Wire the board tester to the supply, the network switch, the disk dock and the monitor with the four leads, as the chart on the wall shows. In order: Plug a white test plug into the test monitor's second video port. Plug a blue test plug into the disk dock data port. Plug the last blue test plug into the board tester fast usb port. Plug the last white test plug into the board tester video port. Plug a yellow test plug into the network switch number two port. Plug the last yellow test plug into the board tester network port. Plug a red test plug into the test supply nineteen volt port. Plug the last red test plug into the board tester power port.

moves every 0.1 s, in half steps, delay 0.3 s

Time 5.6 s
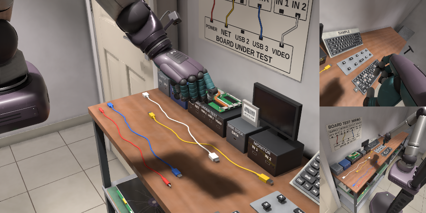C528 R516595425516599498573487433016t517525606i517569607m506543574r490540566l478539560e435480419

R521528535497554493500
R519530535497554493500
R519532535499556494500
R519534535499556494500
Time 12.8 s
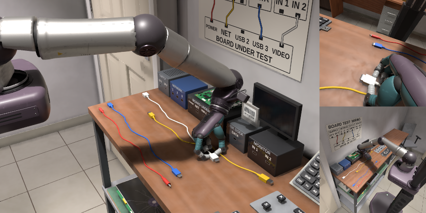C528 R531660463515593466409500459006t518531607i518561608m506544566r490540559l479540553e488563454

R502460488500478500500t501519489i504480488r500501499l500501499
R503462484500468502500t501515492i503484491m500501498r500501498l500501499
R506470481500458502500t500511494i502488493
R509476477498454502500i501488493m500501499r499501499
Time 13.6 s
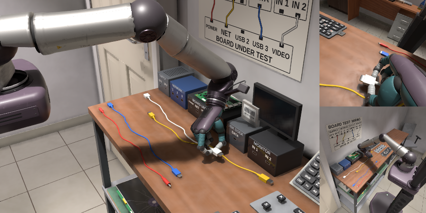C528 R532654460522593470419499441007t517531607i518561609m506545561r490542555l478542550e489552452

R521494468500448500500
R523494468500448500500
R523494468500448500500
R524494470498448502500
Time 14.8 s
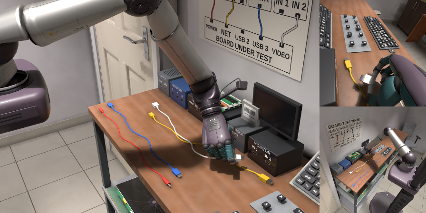C528 R544651447537593493489497401007t518531607i519561609m506545562r490543555l478542550e486535442

R525502466500448500500t502513493i502485492
R524506470498450500500t502511494i501487493
R527508477500454500500
R528508485500464500500t501513493i499486491
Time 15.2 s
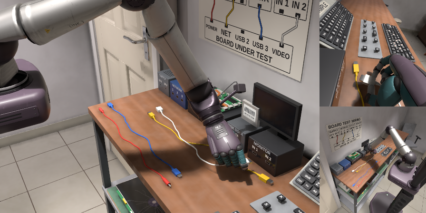C528 R548652441537593503516496401007t518531607i519561609m506545562r490543555l478542550e485531438

R530508494500472500500t501511494i502488493
R529508500500482500500
R524504505
R515502505500494500500
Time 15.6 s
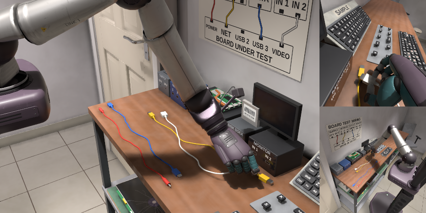C528 R552653438535593511540496408007t519531607i518561609m506545562r490543555l478542550e484530434

hold
hold
hold
R498498502500500498500
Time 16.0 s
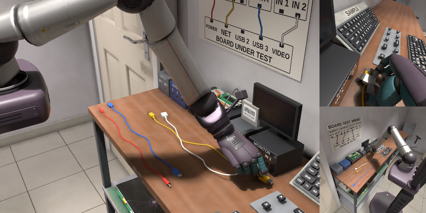C528 R556654438534593514547496412007t519531607i518561609m506545562r490543555l478542550e485532433

hold
hold
hold
hold
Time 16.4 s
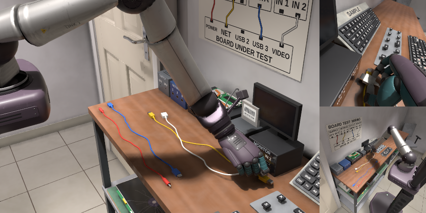C528 R557654438534593514548496412007t519531607i518561609m506545562r490543555l478542550e485532433

hold
Rt499511494
R498500500
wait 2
R505496505502494500500
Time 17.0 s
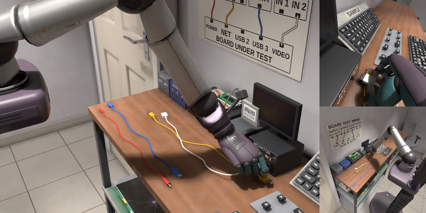C528 R557654439535593514548496412007t519531607i518561609m506545562r490543555l478542550e485532433

R511492508504488499500
R511492508504488499500
hold
hold
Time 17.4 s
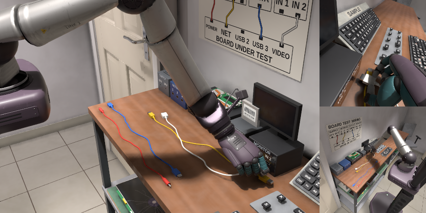C528 R557654439534593515549496413007t518531607i518561609m506545562r490543555l478542550e485532433

hold
hold
R502500502
R503500505502502500500
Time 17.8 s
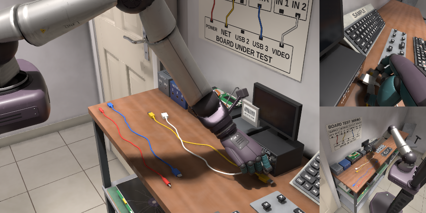C528 R558653440534592518552497415007t518531607i518561609m506545562r490543555l478542550e485531432

R507502506
R507500506
hold
R502496502
R502496502
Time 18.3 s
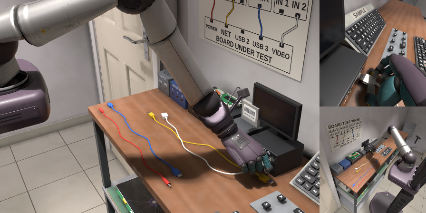C528 R559654441534592518552498414007t518531607i518561609m506545562r490543555l478542550e485532432

R502498502t500513493i503485491
R505500505500502500500t500515492i504483490
R506500509t501517490i504481488
R510500512500504500500t501520489i504479486
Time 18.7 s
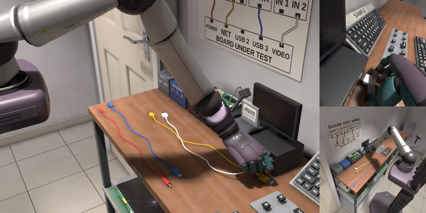C528 R560654441534592518552498414007t518531607i518561609m506545562r490543555l478542550e485532433

R511498517500504500500t502521487i505477484
R512498519500504498500t502522487
R512498521500504500500
R510498518
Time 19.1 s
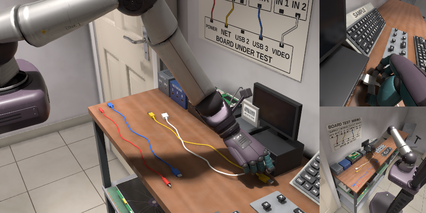C528 R560654441534592518550498413007t517531607i519561609m506545562r490543555l478542550e485533433

R509496518500502500500
hold
R505498513
hold
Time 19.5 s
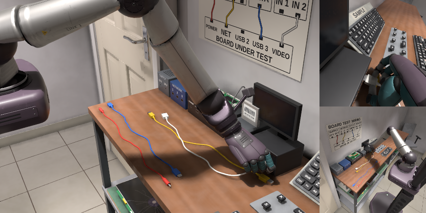C528 R561654442534592517548498412007t515532607i518561609m506545562r490543555l478542550e486534435

hold
hold
R499498506500496500500
R496498501500492500500
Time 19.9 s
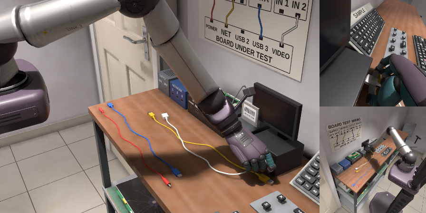C528 R562654442535592516547498412007t515531607i518561609m506545562r490543555l478542550e486534435

R493498496500490500500
R491498496500490500500
R491498496
R491498496
hold
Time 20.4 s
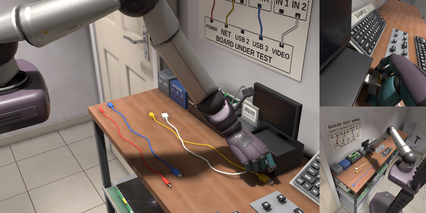C528 R562654442534592517550498413007t516531607i518561609m506545562r490543555l478542550e486534435

hold
R492498498
hold
Rt502517491i503482489
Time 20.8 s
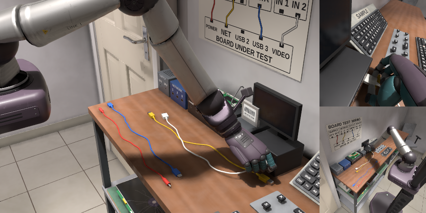C528 R562654442534592518552498414007t517531607i518561609m506545562r490543555l478542550e485533434

R494498499t501506497i501493497
R494496499t500499500i500501500
R490486498t499497500i499503500
R482472498500504498500t499494500i499505500
R465460501500512498500t499492500i499507498m500499505r500499504l501498504
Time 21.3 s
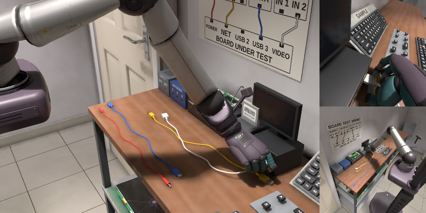C528 R561654442534592518552498414007t518531607i519561609m506545562r490543555l478542550e485533434

R446454505500522500500t500497499m500498507l501497504
R429462510500532500500t500500499i499502499m500499508r500498507l500499504
R418474512500542502500m500500506r500499503l500499502
R420484514500548500500i500499500m500500505l500500502
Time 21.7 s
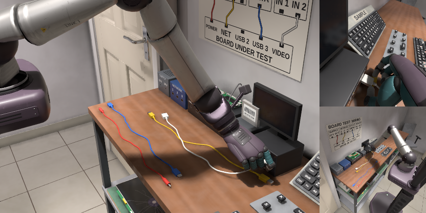C528 R559651442534592518550498414015t517525607i518566609m506545563r490542556l478542551e484530434

R425488517500550500500t500501500r500500502
R429494518500552502500l501500502
R431498518500552502500
R433500517502552502500r500500502l501500502
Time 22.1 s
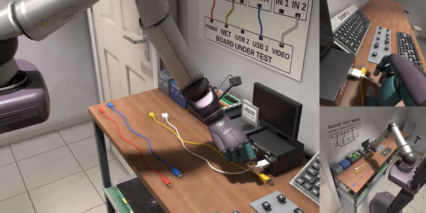C528 R549646443537592511533498406016t517525606i517569608m506544572r490541562l478540555e482524437

R435500517502552500500r500500502l500500502
R438500516500552500500
R438500514500552502500r500500501
R440502514500552502500l501500501
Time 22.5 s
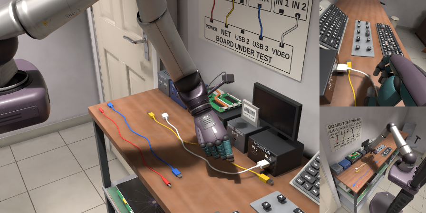C528 R538645445538592501507498400015t517526606i517569608m506543574r490541564l479539557e482524441

R442502513502552502500
R444502513502552500500
R449500512500552500500
R450502514500552500500
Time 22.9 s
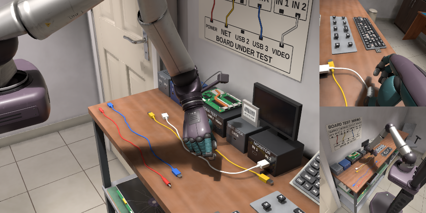C528 R529646447537592491480499402015t517526606i517569608m506543574r490541566l478539559e483525444

R452504515500552500500
R454506515502552500500
R456508514502552500500
R458508514502552500500
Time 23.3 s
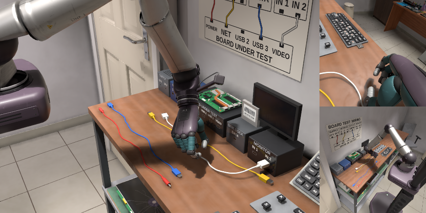C528 R521646449533592482454499411015t517526606i517569608m506543574r490541566l479539560e484528445

R459508512500552500500
R463506511500548500500
R468506508500540500500
R474504505502532500500
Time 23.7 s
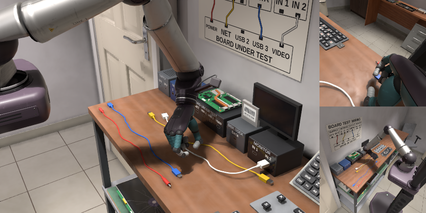C528 R514647451527593474431500427015t517526606i517569608m506543574r490541566l479539560e485531445

R481502504502524500500
hold
R494500501500508500500
hold
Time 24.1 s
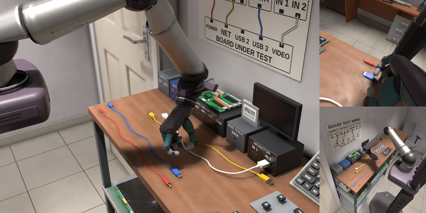C528 R509648453521593468417500445015t517526606i517569608m506543574r490541566l479539560e486533444

R496500499
hold
hold
R486512487
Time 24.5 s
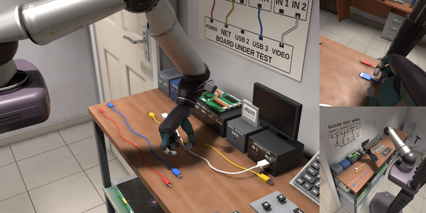C528 R508648453519593467413500450015t517526606i517569608m506543574r490541566l479539560e486534443

R479524475
R472538466
R475546464
R479546471
R488542479
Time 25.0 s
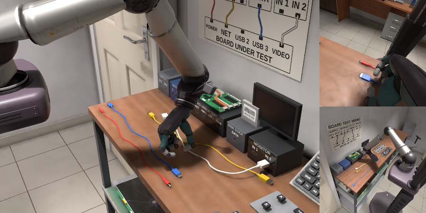C528 R506650452519593467413500450015t517526606i517569608m506543574r490541566l479539560e486534443

R492532488
R495526493
R498518498
R498514498
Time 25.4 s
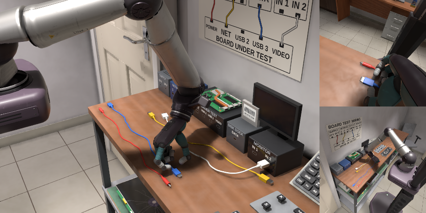C528 R503657447519593467413500450015t517526606i517569608m506543574r490541566l479539560e487538441

hold
hold
hold
Rt500505500i500495500
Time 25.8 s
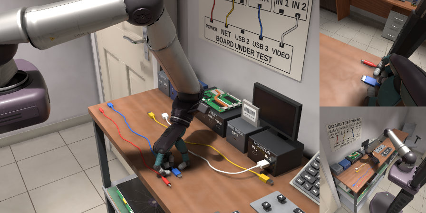C528 R503660446519593467413500450015t517526606i517568608m506543574r490541566l479539560e488541441

hold
R498500500
Ri501495500
Ri501495500
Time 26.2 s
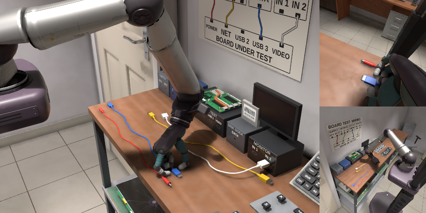C528 R503660446519593467413500450014t517526606i517568608m506543574r490541566l479539560e488541441

Rt500501500i501495500
Rt500502500i500495500
Rt500500501i500499500
Rt501507497i501493496m500500499r500500499l500500499
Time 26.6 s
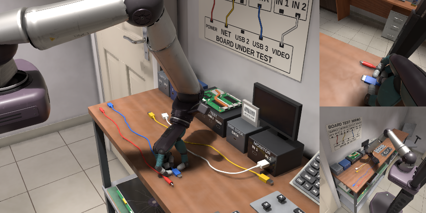C528 R503661446519593467413500450007t517531606i518562608m506543574r490541566l479539560e488541441

Rt502515492i503486491m500500497r500500497l500500497
Rt502517490i504484489
R498498498t501513493i503487492m500500497r500500497
Rt500508496i502491495m500500497r500500497l501501498
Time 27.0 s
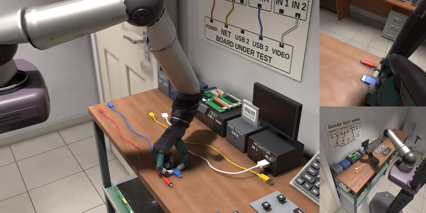C528 R503661446519593467413500450004t518532606i518559608m506543573r490541565l479539559e488541441

Rm500500497l501501498
Rm500500497r500500497l501501498
Rt500507496m500500497l500500498
Rm500500497r500501497l500500498
